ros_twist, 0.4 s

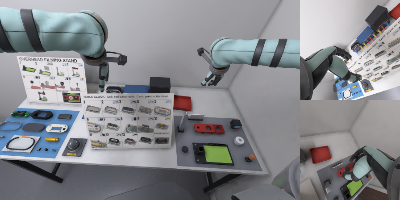R 459 -382 1091, 9 32 -94, 17 -94 -30, 11, tips 15 22 90, 15 56 92, 6 36 62. L 471 47 1184, -17 19 -97, -98 10 19, 59, tips 13 -3 104, 18 -75 105, 3 -75 105. Base. Head -14 46. Camera 87 -21 1486, 65 -17 -74, -25 -97 1

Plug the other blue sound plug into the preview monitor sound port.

right_twist: {linear: {x: 0.000, y: 0.000, z: 0.000}, angular: {x: 0.00, y: 0.00, z: 0.00}}
right_gripper: {position: 0.011}
right_thumb: {thumb_x: 0.000, thumb_y: 0.000, thumb_z: 0.000}
right_index: {index_x: 0.000, index_y: 0.000, index_z: 0.000}
right_middle: {middle_x: 0.000, middle_y: 0.000, middle_z: 0.000}
left_twist: {linear: {x: -0.023, y: 0.036, z: 0.029}, angular: {x: 0.00, y: 0.00, z: -0.12}}
left_gripper: {position: 0.060}
left_thumb: {thumb_x: 0.000, thumb_y: 0.000, thumb_z: 0.000}
left_index: {index_x: 0.000, index_y: 0.000, index_z: 0.000}
left_middle: {middle_x: 0.000, middle_y: 0.000, middle_z: 0.000}
cmd_vel: {linear: {x: 0.000, y: 0.000}, angular: {z: 0.000}}
head: {pan: 0.00, tilt: 0.00}
